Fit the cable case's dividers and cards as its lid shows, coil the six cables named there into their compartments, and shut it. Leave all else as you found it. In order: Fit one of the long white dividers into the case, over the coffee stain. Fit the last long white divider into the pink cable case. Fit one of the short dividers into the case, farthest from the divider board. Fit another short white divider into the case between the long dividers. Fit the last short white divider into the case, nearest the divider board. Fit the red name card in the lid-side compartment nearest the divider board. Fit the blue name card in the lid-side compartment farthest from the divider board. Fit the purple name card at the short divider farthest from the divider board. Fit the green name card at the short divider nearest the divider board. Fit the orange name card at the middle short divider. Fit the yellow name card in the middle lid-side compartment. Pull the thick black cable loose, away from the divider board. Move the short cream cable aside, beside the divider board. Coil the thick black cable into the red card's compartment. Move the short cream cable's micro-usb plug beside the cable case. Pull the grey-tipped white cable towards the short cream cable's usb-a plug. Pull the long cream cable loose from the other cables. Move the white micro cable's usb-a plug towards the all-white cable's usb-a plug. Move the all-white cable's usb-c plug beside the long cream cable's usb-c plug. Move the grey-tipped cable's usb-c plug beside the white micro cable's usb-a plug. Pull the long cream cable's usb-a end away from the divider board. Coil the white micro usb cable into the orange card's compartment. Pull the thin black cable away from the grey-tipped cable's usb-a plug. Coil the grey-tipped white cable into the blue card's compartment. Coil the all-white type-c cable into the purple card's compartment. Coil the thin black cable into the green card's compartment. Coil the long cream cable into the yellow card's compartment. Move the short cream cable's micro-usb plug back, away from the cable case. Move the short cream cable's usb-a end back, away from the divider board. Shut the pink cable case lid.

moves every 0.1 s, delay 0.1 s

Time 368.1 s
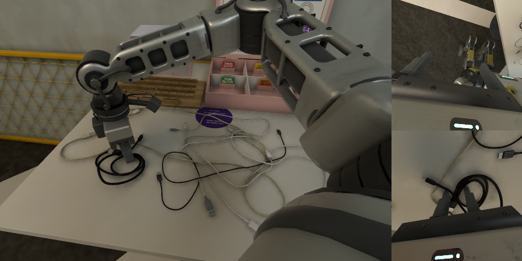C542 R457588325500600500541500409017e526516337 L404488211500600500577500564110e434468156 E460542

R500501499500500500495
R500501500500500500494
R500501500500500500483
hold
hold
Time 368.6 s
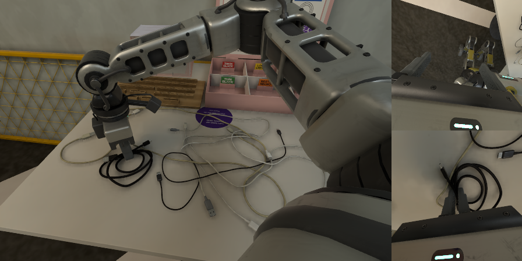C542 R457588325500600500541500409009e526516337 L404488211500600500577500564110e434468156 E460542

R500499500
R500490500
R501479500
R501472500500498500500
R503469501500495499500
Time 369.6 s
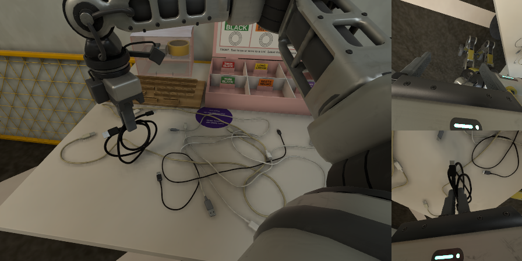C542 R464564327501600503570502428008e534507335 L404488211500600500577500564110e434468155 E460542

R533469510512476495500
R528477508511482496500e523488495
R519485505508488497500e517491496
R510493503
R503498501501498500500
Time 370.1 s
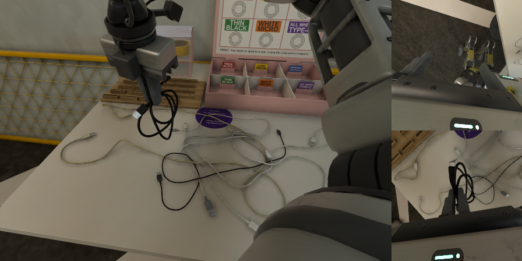C542 R478551331503598521590506457008e546501333 L404488211500600500577500564110e434468155 E460542

hold
hold
hold
hold
hold
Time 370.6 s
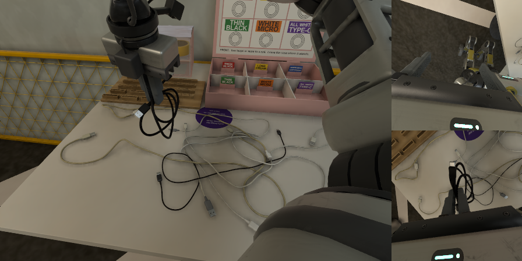C542 R478551331503598521590506458008e547501333 L404488211500600500577500564110e434468155 E460542

R507498513503498499500
R514495527506496497500
R522492541509493496500
R526491549512491495500
R528490554513491494500
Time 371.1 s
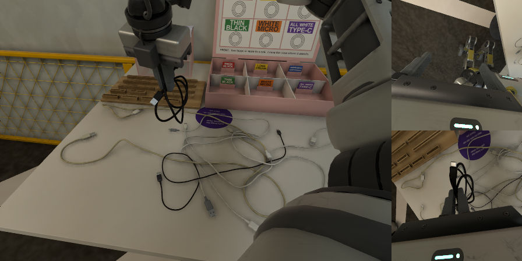C542 R485549344505595530594506465008e552502333 L404488211500600500577500564110e434468155 E460542

R528490555513491494500e523504495
R529490555513491494500
R529490554512491495500
R528493552510493495500
R527495550508495496500
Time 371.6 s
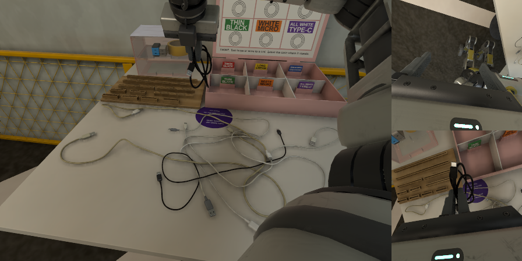C542 R500544372508586551598502482007e565506331 L404488211500600500577500564110e434468155 E460542

R526498548505496498500
R526501546
R525503544501499500500e505504499
R525504543e502503500
R525504543500500500500e497502502
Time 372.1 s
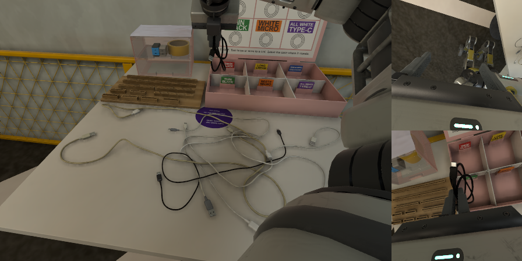C542 R514544397508582556599499486008e571511330 L404488211500600500577500564110e434468155 E460542

R524505541
R520503535
R515501527
R511500521
R508500516
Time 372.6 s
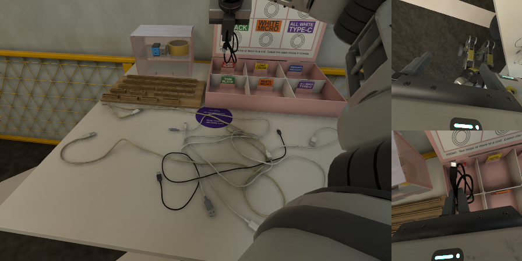C542 R526545416509583555599499486008e568512331 L404488211500600500577500564110e434468155 E460542

R504500509
hold
hold
hold
hold
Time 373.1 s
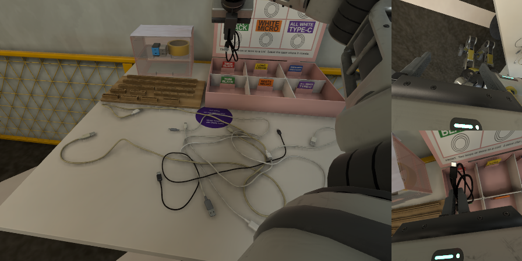C542 R527545419508583556599499486008e566512332 L404488211500600500577500564110e434468156 E460542

R507509503498500500500
R514520506497500501500
R516528507496500501500
R513530505495500501500
R506532504494499501500
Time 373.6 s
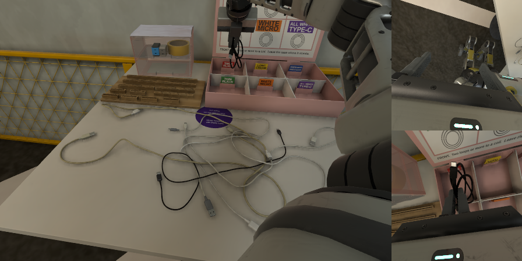C542 R532554421508585552599499486008e567515332 L404488211500600500577500564110e434468155 E460542

R500533504494499501500
R491531505494500501500
R485529506494500501500
R480527507495500501500
R480526506495500500500
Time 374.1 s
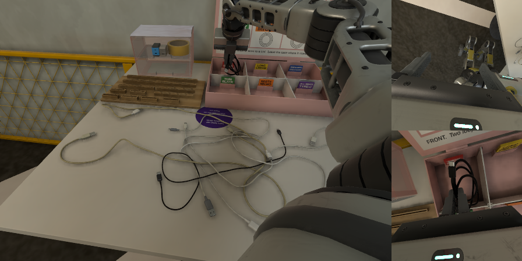C542 R529571424506591542599500486008e559520336 L404488211500600500577500564110e434468155 E460542

R483523505496500500500
R487521504497500501500
R492520504497500501500
R494518503497500501516
R496512502
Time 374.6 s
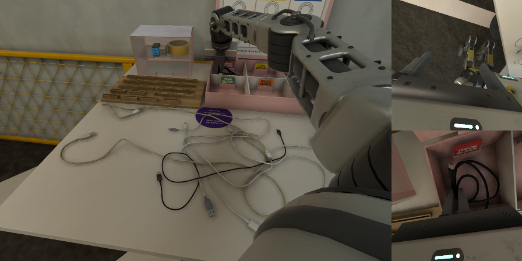C542 R522582426505594535599500486011e544526339 L404488211500600500577500564110e434468156 E460542

hold
hold
hold
hold
R500497499
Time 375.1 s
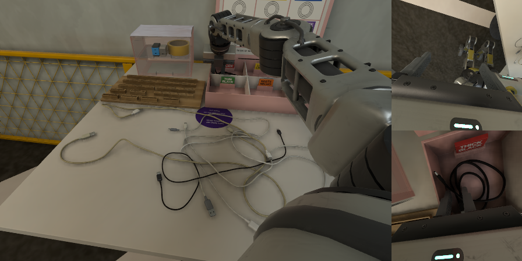C542 R521584427505594534599500486024e540528339 L404488211500600500577500564110e434468156 E460542

R501490495502500499500
R502481490503500499500
R503476486504500499500e535479495
R503474485505500500500
R506472485505500500500
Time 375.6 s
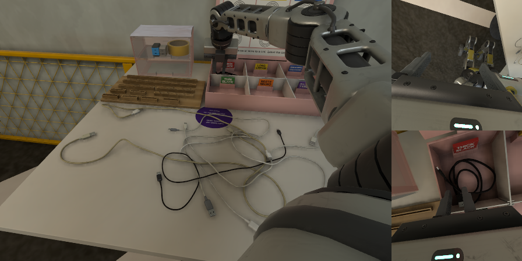C542 R522576422506592539599499486024e551522338 L404488211500600500577500564110e434468156 E460542

R510471485505500499500
R510475488505499499500
R509481491504500499500
R505490495
R502497499500500500500
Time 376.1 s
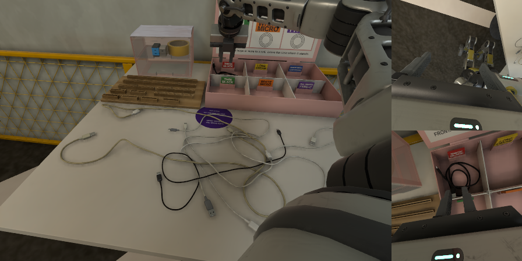C542 R527563416507588547599499486024e566517333 L404488211500600500577500564110e434468155 E460542

hold
hold
R492497487
R484494472500500500496
R481492456499499500500
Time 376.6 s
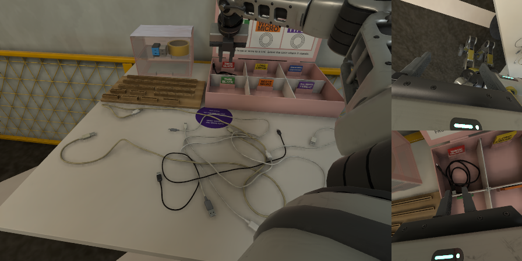C542 R525562412507588547599499486024e568516332 L404488211500600500577500564110e434468155 E460542

R484494445496498500500
R497499438493496500500
R511503436490495500500
R521507436488494500500
R523508437487494500500
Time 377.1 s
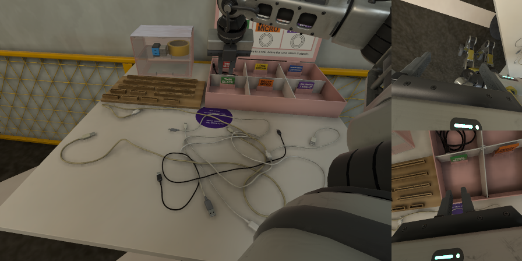C542 R523561382504592538600498493020e580519326 L404488211500600500577500564110e434468155 E460542

R523508437487494500500
R523507437487494500500
R523507436487494500500
R524507436487494500500e523527472 Le501500500
R524507436487494500500e519529471
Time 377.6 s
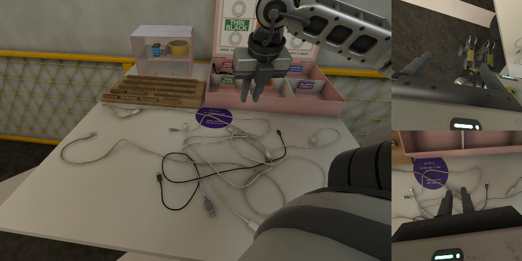C542 R535565349501598518600498504020e597530313 L404488211500600500577500564110e434468155 E460542

R522510439487493500500e518525469
R518519451489495500500e519513466
R513528466492497500500e516502468
R507531482495498500500e511494477
R502527494e507492487
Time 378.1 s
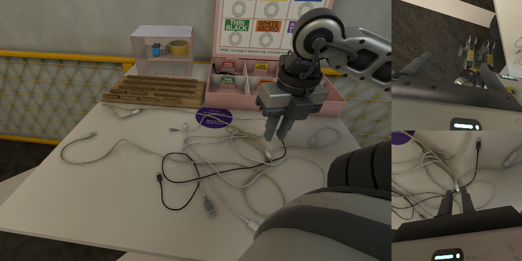C542 R544574324500600501599500513020e607540296 L404488211500600500577500564110e434468156 E460542

R500516499e503494495
hold
hold
hold
R498507503500502500500
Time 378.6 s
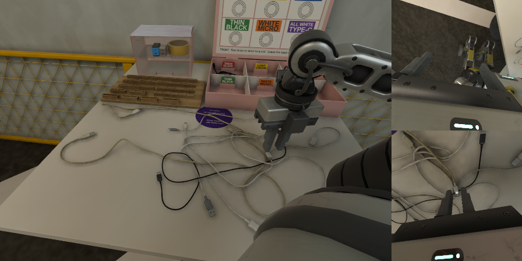C542 R544580323500600500599500513020e609537292 L404488211500600500577500564110e434468156 E460542

R497515505500504500500
R498516504
R499513502
R500507500
R500503500501500500480
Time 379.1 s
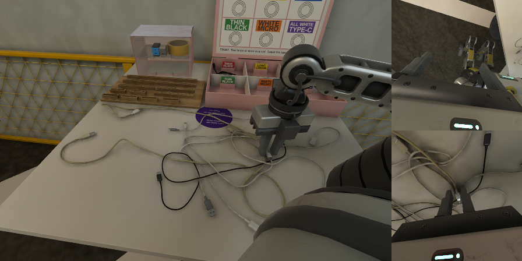C542 R543586325500600500600500510020e608536293 L404488211500600500577500564110e434468156 E460542

hold
hold
hold
R500497500
R499486503
R498474507500499500500
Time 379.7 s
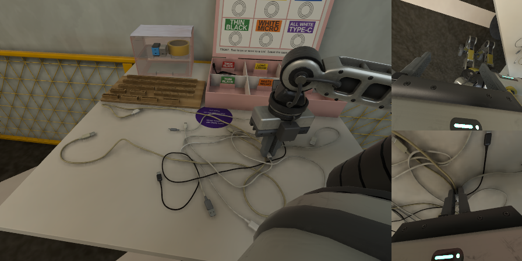C542 R544586325500600501600500510009e608536293 L404488211500600500577500564110e434468156 E460542

R497466516500496500500
R496464523499493500500
R495465528499492499500
R495466530500491499500
R494467531501488500500
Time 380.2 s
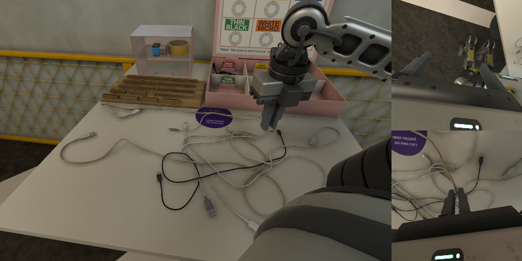C542 R542569334500600500598500518009e604533303 L404488211500600500577500564110e434468156 E460542

R494468532501486500500
R494469532500486500500
R495471532500486500500
R496475529501486500500
R497479525501487500500e486486513 Le500500499
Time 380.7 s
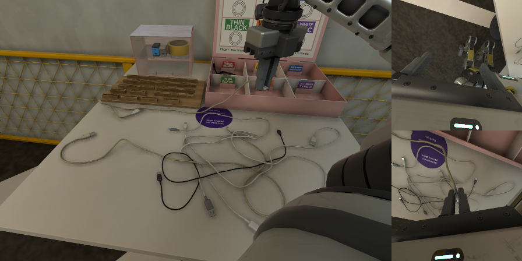C542 R539552351500600500591500541009e594527315 L404488211500600500577500564110e434468156 E460542

R500483523500487500500e488484509
R511490526501482500500e494489504
R522502526501477500500
R530516519500477500500
R533525510500481499500
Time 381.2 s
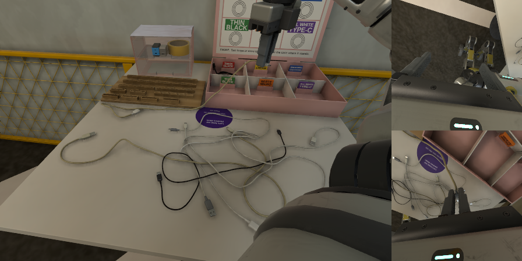C542 R543546364500600500574500567009e590522319 L404488211500600500577500564110e434468156 E460542

R534530503501485499500
R533531499501489500500
R532532496500494500500
R531532493
R529533490500501500500
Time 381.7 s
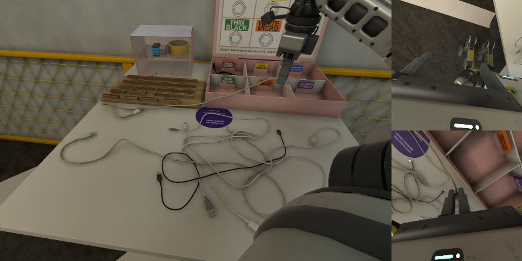C542 R560561366500600500556500583009e598532310 L404488211500600500577500564110e434468156 E460542

R527534489500503500500
R522536487500505500500
R518537486500508500500
R512533490500507500500
R507527494500505500510
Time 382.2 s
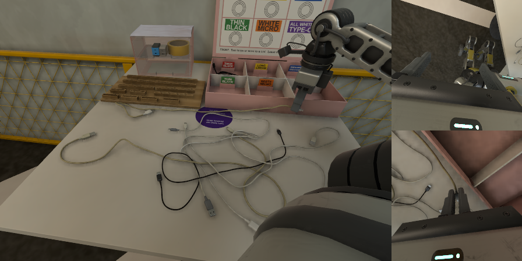C542 R573580360500600500562500579009e606540297 L404488211500600500577500564110e434468156 E460542

R503515498500503500509
hold
hold
R499498500
R500491500
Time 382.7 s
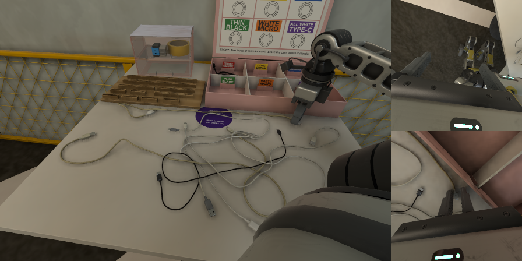C542 R575587358500600500565500576018e607541294 L404488211500600500577500564110e434468156 E460542

R500481500
R500473500
R500470500e500489504
R500475500e500487504
R500483500e501489501
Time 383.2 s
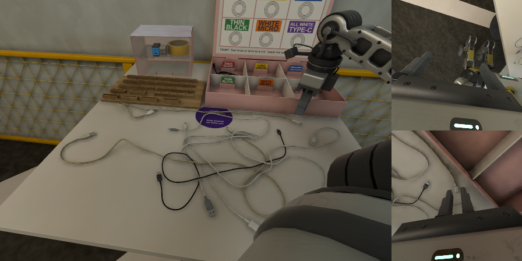C542 R575577358500600500565500576018e607539296 L404488211500600500577500564110e434468156 E460542

R500491500
hold
hold
hold
R488496493e501496499
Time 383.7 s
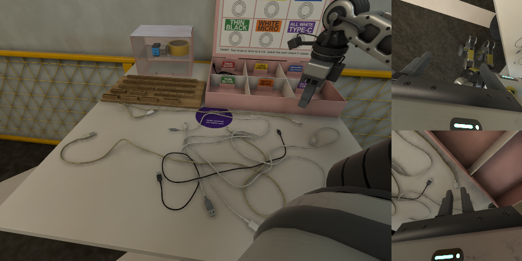C542 R575572358500600500565500576018e607536296 L404488211500600500577500564110e434468156 E460542

R475492486500499500497e500494501
R461489481500496500500
R451489480500493500500
R444492484500486500500
R441496489499480500500
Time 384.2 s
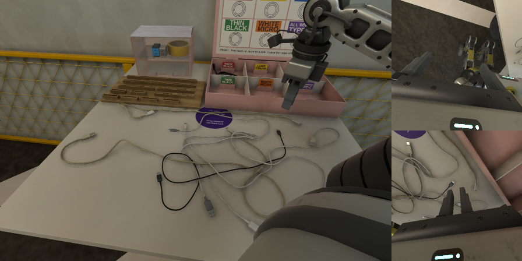C542 R557568350500600501559499581015e606534299 L404489211500600500577500564110e434468155 E460542

R439499491499477500500
R439500492500476500500
R440500492500476501500
R440500493500475501500
R440500493500475500500
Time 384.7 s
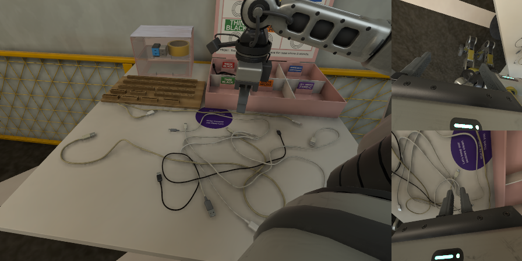C542 R525568346500600500520500598015e592527317 L404489211500600500577500564110e434468155 E460542

R442502493500477500500
R455514494500483501500e467494520
R472526496500489501500
R487529499500494501500
R496525500
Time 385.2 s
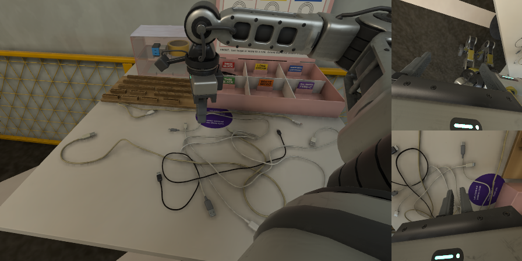C542 R502575343500600500488500599015e573524331 L404488211500600500577500564110e434468155 E460542

R500515501
hold
hold
hold
R497506499
R493512498500499500500
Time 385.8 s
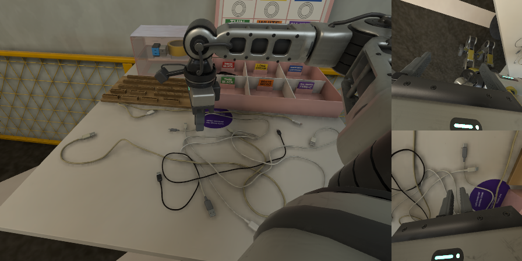C542 R501580343500600500487500599015e573526331 L404488211500600500577500564110e434468155 E460542

R492515498
R494514499500499500500
R497513499
R499510500
R500506500
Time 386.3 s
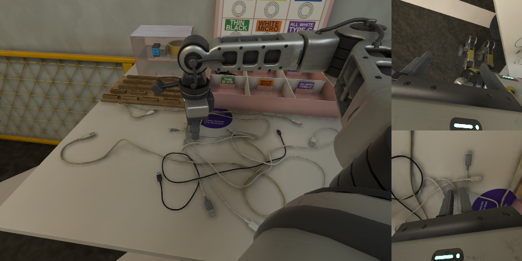C542 R498587342500600500486500599015e570527333 L404488211500600500577500564110e434468155 E460542

R500502500500500500485
hold
hold
hold
R499497500500499500500
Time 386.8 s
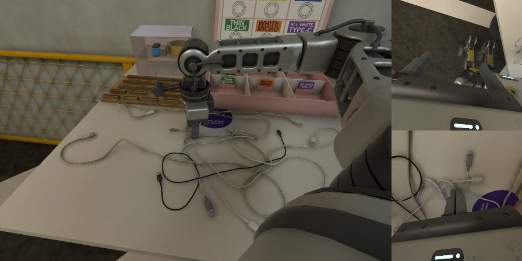C542 R498588342500600500486500599001e570528333 L404488211500600500577500564110e434468155 E460542

R498486500500498500500
R495474499500495500500
R489467497500489500500
R484465496500484500500e484485505
R485464496500482500500
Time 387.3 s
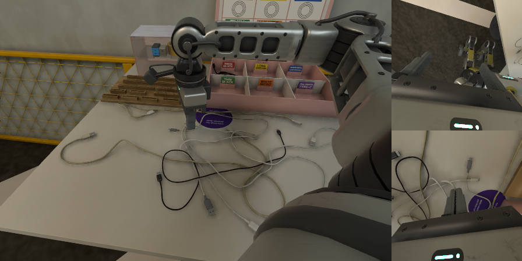C542 R495577342500600500474500597001e568525334 L404488211500600500577500564110e434468155 E460542

R490462496500481500500
R494461495500481499500
R497460496500482499500
R501460495500483500500
R505461494500485500500
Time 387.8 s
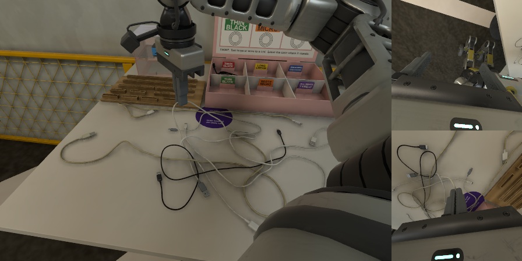C542 R491556339500600500443500583001e561518335 L404488211500600500577500564110e434468156 E460542

R507461493500486500500
R507461493500487500500e501480495
R509462492500489500500e503474492
R509463491500491500500e504475491
R508468492499494500500e503479492
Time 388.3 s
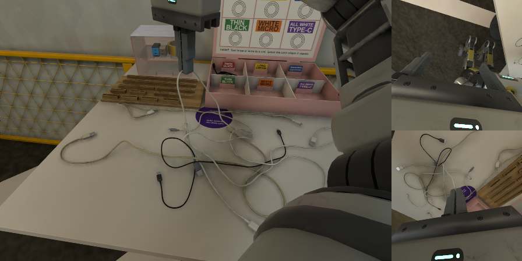C542 R495536335500600501426499567001e562508333 L404488211500600500577500564110e434468156 E460542

R507475494499496500500e503484493
R504487496e502490495
R501496498500499499500
hold
hold
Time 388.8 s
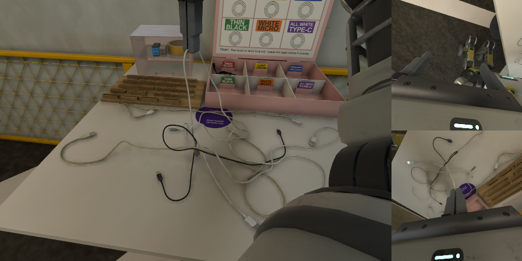C542 R497527333500600500422500562001e563501330 L404488211500600500577500564110e434468156 E460542

hold
hold
hold
hold
hold
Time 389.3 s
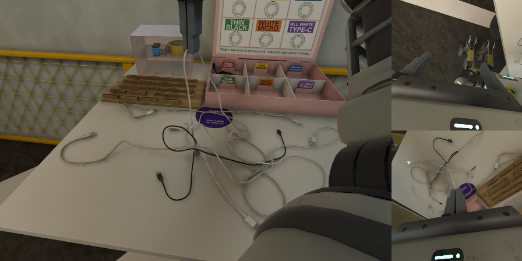C542 R497527333501600500422501562001e563501330 L404488211500600500577500564110e434468156 E460542

hold
R499506490500511500500e505495496
R498511480500522501500e507492494
R498512472500527500500
R498511470500527500500
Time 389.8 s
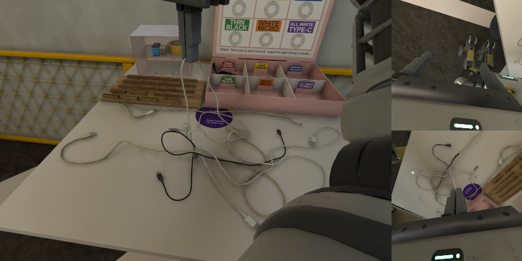C542 R496530328500600500436500577001e564500328 L404488211500600500577500564110e434468156 E460542

R497511469500526500500
R497512470500524500500
R497514471500522500500
R497516472499520500500e498493497
R497518473499518500500
